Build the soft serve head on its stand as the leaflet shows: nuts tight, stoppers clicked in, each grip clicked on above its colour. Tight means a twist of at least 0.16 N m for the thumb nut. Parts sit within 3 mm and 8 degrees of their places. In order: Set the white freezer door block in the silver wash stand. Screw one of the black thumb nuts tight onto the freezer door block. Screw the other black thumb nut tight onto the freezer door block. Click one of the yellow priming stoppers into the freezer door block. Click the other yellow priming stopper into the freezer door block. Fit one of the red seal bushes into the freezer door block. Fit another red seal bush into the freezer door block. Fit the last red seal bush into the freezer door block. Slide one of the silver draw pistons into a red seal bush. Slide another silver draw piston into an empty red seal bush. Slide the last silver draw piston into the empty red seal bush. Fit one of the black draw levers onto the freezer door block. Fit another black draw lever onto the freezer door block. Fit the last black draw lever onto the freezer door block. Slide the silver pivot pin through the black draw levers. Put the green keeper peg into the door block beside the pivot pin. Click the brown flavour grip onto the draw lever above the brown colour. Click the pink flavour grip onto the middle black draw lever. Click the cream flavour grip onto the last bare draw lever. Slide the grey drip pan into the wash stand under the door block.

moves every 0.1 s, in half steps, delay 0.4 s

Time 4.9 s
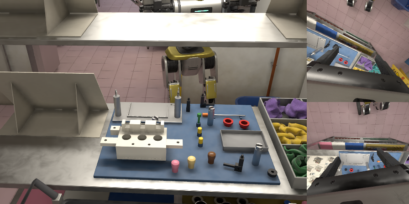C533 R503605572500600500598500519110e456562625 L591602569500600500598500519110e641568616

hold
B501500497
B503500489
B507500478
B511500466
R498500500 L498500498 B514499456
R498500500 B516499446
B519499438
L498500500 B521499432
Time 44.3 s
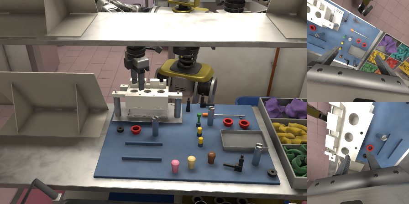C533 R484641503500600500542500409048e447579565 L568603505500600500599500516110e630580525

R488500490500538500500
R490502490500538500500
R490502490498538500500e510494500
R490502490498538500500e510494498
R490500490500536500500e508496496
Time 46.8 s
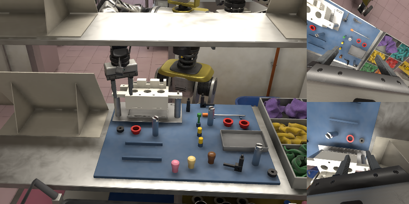C533 R471643489500600500403500474048e455581559 L568603505500600500599500516110e630580525

R486558496500514500500
R486566498
R488562500500502502500
R494556500
R498554500e488534496
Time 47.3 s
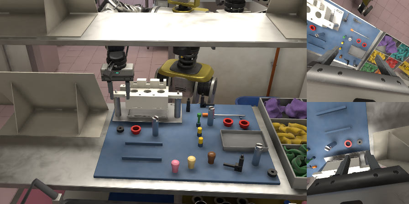C533 R468647487500600500400500505048e456585557 L568603505500600500599500516110e630580525

R500556500e486540496
R500556500
R500548500
R502536498
R502520498
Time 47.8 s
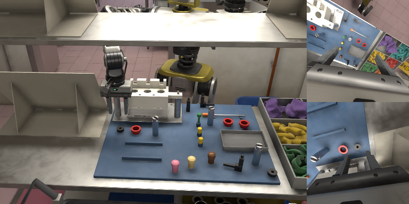C533 R466662487500600500400499507048e454592556 L568603505500600500599500516110e630580525

hold
hold
hold
R500504500
R500510500
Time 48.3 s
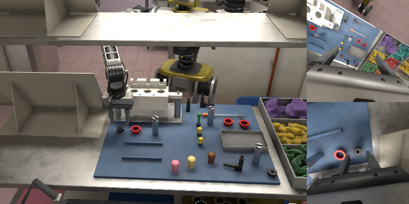C533 R466673486500600500400500507048e453599555 L568603505500600500599500516110e630580525

R500518500
R500524500
R498528502
R498528502
R500520502
R502514500
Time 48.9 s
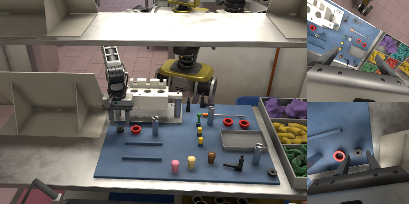C533 R466675486500600500400500507048e454601554 L568603505500600500599500516110e630580525

R500508500
hold
hold
hold
R500498500500500500495
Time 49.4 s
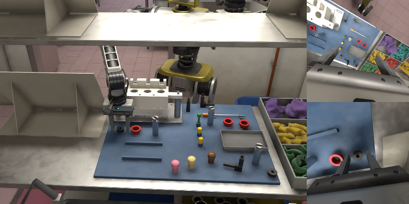C533 R466681487500600500400500507048e454604554 L568603505500600500599500516110e630580525

hold
R500500500500500500495
hold
R500500500500500500495
hold
R500500500500500500495
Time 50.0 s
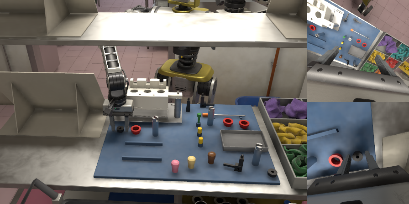C533 R466681487500600500400500507043e454603554 L568603505500600500599500516110e630580525

hold
R500500500500500500495
hold
hold
hold
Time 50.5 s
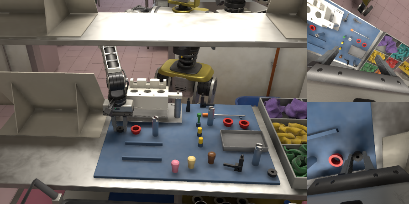C533 R466681487500600500400500507029e454603554 L568603505500600500599500516110e630580525

R502488500
R502472500
R502448502
R502428502
R504414500
R508412502
R510414504500498498500
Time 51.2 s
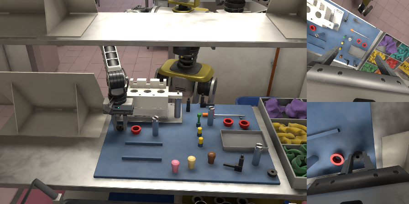C533 R466678487499600500400499507028e453602554 L568603505500600500599500516110e630580525

R508416506500494498500
R508424508500490500500
R508436508500484500500
R506460510500476500500
R502484510500470500500
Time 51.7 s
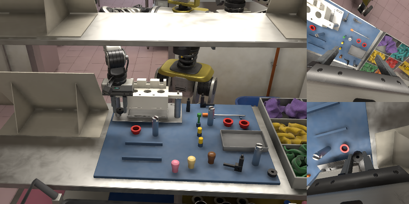C533 R468657487500600500400500506028e452590557 L568603505500600500599500516110e630580525

R500498510500466500500
R500498512502464500500e494492508
R500498512500462500500
R502498512500462500500
R502498514500464500500
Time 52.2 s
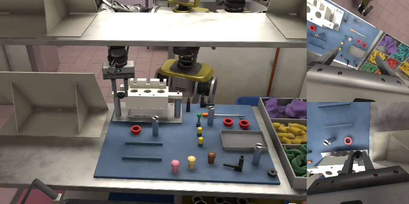C533 R469643490500600499401500485028e451583560 L568603505500600500599500516110e630580525

R502498514500464500500
R502498512500462500500
R502498512500462500500
R502498512500464500500
R500498512500464500500
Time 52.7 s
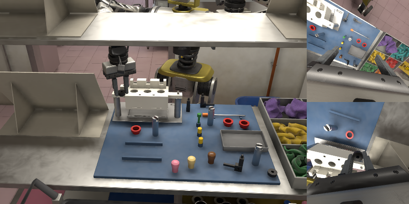C533 R469643493500600500412500453028e448582563 L568603505500600500599500516110e630580525

R500498512502464500500
R498498512502464500500
R498500510500464500500
R498500508500464500500
R496500508500464500500
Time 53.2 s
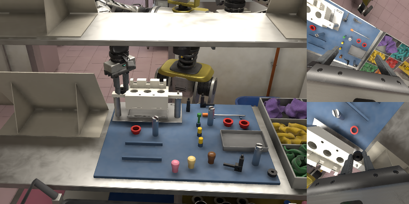C533 R470642497500600499433500426028e445582565 L568603505500600500599500516110e630580525

R496500508500464500500
R496500508500464500500
R494500508500464500500e494498506
R496500508500462500500
R496500508500462500500
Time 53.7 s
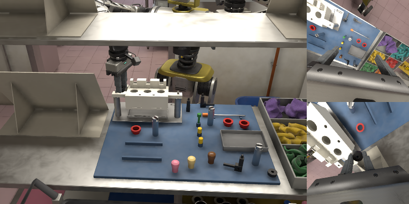C533 R469642499500600500462500408028e442582566 L568603505500600500599500516110e630580525

R496500508500464500500
R496500508500464500500
R496500508500464500500
R496500508500462500500
R496500508500462500500
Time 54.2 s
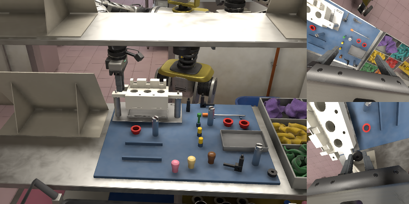C533 R468642501500600500492500400028e440583568 L568603505500600500599500516110e629580525

R496500508500464500500
R496500508500464500500
R496500508502462500500
R496500508502462500500
R496500508500464500500
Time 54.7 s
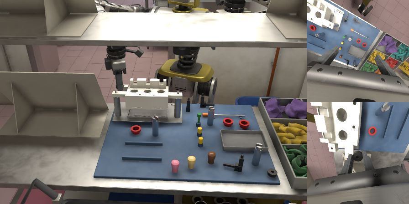C533 R467642503500600499526499404028e437584569 L568603505500600500599500516110e629580525

R496500508500464500500e492496508
R496500508500462500500e494496508
R496500508500462500500
R494500508500464500500
R494498508500464500500
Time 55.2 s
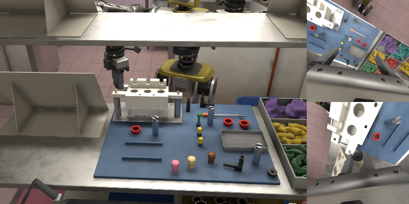C533 R465642505500600500560500420028e435585571 L568603505500600500599500516110e630580525

R496500508500462500500
R498502508500462500500
R496502508500464500500
R496500508500464500500
R496498508500462500500
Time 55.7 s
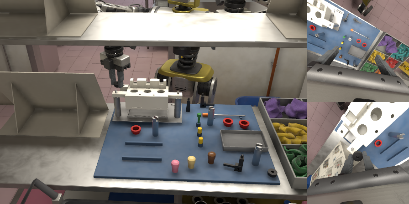C533 R464642508500600500584500446028e433586573 L568603505500600500599500516110e630580525

R496500508500462500500
R494502508500464500500
R496502508500464500500
R496500506500466500500
R496504504500472500500
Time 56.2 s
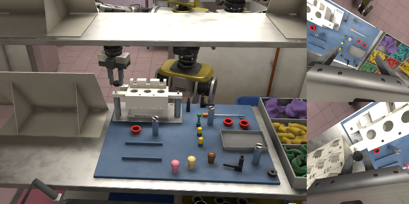C533 R463642510500600500597500478028e430587574 L568603505500600500599500516110e630580525

R498510504500480500500e498500504
R500518502500490502500
R500522502
R500516500500500500500
hold
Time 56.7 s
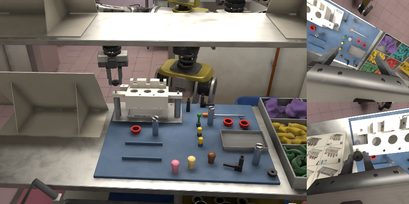C533 R462643511501600500600499507028e429589576 L568603505500600500599500516110e630580525

R500500500
hold
hold
hold
R500502500500502500500
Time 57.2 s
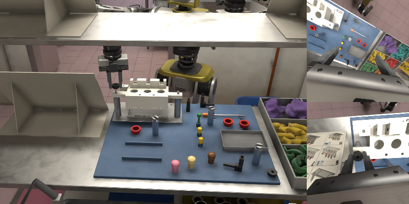C533 R462646512500600500599500510028e429589576 L568603505500600500599500516110e629580525

R500502500500504500500
R500502500500506500500
R500502500500506500500
R500502500500506500500
hold
R500502500500504500500
R500502500500506500500
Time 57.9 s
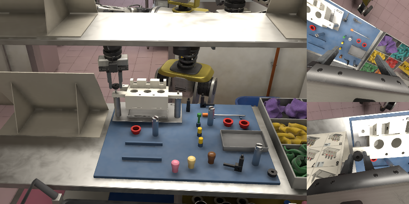C533 R462646511500600500600500506028e429590576 L568603505500600500599500516110e629580525

R500502500
R500502500500504500500
R500502500500506500500
R500504500500506500500
R500504500500504500500
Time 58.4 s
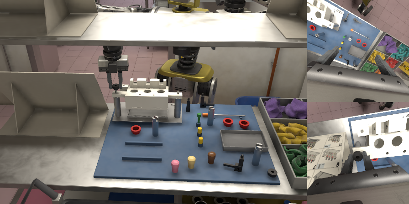C533 R462647511500600500600500502028e429590576 L568603505500600500599500516110e629580525

R500506500500504500500
R500506500500504500500
R500508500500506500500
R500510502
R500512502502504500500
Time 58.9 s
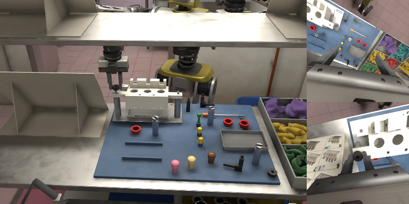C533 R462648511500600500600500497028e428590576 L568603505500600500599500516110e629580525

R500512502502504500500
R500512502
hold
R500502502502500498505
hold
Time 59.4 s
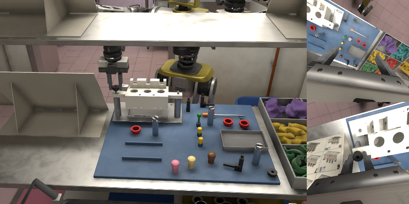C533 R462648511499600499600500493028e428590576 L568603505500600500599500516110e629580525

R502500502500500500500
hold
hold
R500502502
R502504502
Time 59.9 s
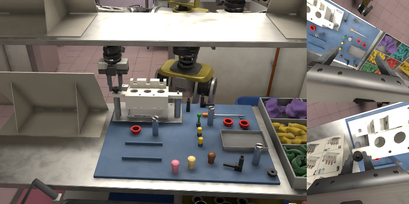C533 R462650511500600500600500493028e428591575 L568603505500600500599500516110e629580525

R502506502
R502510502
R502508502
R500510500
R500512500
R500512502502500500505
